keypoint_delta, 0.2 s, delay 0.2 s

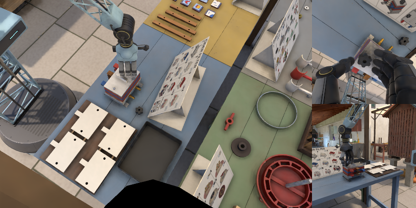R -108 1075 702, 0 100 0, 3 0 -100, 53, tips 0 -39 176, 30 36 178, 0 37 178, -30 36 177. Base. Camera 1222, 3 91 41, 100 -3 0

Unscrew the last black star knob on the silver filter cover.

R500502500510499495490499505t500500500i500500500m500500500r500500500 B500500500
